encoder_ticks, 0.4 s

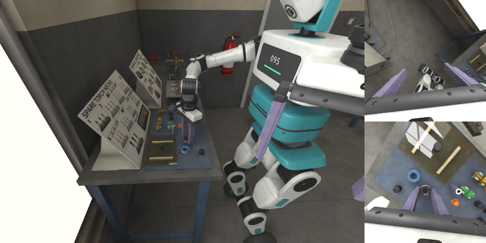R joints 71 21 -83 97 -107 92 49, 429 -49 25, 0 0 -100, 43 -90 0, 39. L joints 155 78 -119 116 -62 115 -89, 306 378 323, 0 0 -100, 76 -65 0, 128. Torso joints 372. Base. Camera 532 523 542, -11 -80 -59, -99 13 1
2859,2287,1101,3153,826,3094,2609,39,3810,2932,698,3368,1342,3362,1031,128,372,0,0,2048

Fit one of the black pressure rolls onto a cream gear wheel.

2913,2303,1145,3188,888,3154,2619,33,3810,2932,698,3368,1342,3362,1032,128,372,0,0,2048
